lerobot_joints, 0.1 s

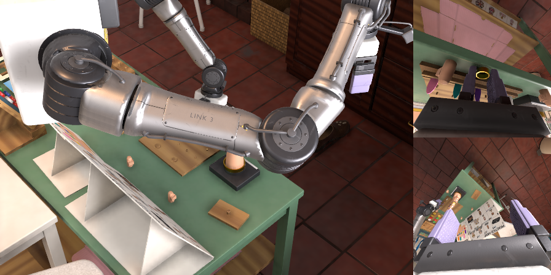R joints 75 21 -56 84 71 -115 54, 590 -122 560, 0 0 -100, 0 -100 0, 94. L joints 37 46 -94 67 86 -42 -113, 349 359 18, -17 -19 -97, 75 -66 0, 22. Torso joints 622. Camera 157 -1083 1350, 9 71 -69, 99 -14 -2
{"right_j1.pos": 74.8, "right_j2.pos": 21.2, "right_j3.pos": -56.2, "right_j4.pos": 83.7, "right_j5.pos": 71.0, "right_j6.pos": -115.4, "right_j7.pos": 53.9, "right_grip.pos": 100, "left_j1.pos": 36.6, "left_j2.pos": 45.6, "left_j3.pos": -94.0, "left_j4.pos": 66.6, "left_j5.pos": 86.5, "left_j6.pos": -42.0, "left_j7.pos": -113.3, "left_grip.pos": 24, "t1.pos": 621.8}

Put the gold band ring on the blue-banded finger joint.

{"right_j1.pos": 74.8, "right_j2.pos": 21.1, "right_j3.pos": -56.2, "right_j4.pos": 83.6, "right_j5.pos": 71.0, "right_j6.pos": -115.4, "right_j7.pos": 53.9, "right_grip.pos": 100, "left_j1.pos": 38.0, "left_j2.pos": 46.7, "left_j3.pos": -95.8, "left_j4.pos": 69.1, "left_j5.pos": 86.2, "left_j6.pos": -41.6, "left_j7.pos": -110.9, "left_grip.pos": 1, "t1.pos": 621.6}
